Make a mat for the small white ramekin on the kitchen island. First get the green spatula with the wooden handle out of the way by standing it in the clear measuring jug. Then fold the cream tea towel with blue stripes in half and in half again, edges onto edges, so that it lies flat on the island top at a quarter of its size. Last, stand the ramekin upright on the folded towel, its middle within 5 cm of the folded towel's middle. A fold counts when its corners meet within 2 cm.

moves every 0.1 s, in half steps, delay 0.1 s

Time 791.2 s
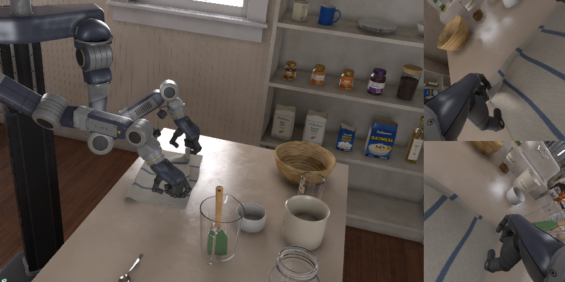C529 R482720554492600495598507482028t516518606i516577607m506544574r490540566l479539560e385666581 L489720626482598510407480532028t516482606i516424608m507456575r490460566l478461559e415709618

R492488503 L532502495499500490500r499500500
R492486503m500500501r500500501 L538502493499500490500t500501500r500500501
R492486503 L539502491498500488500r501500500
R488482502500496500500 L538492487498500488500
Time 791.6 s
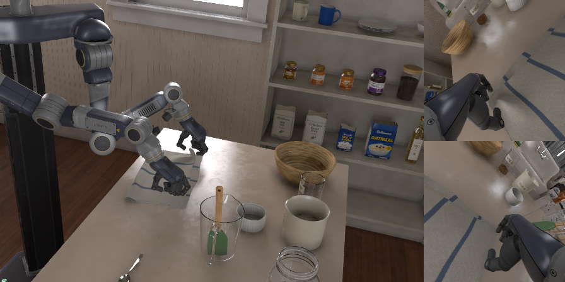C529 R481718554492600494598507482026t516519606i516575607m506544575r490540566l479539560e385666582 L497720625488599509406486532026t516481606i516425608m506456574r489460566l478461559e418708616

R484478503500492500500 L534480482497500491500
R474474505501482497500 L521458476498502494500
R467472507501474497500 L505444466499506498500
R464478506501472497500 L495454455499516503500
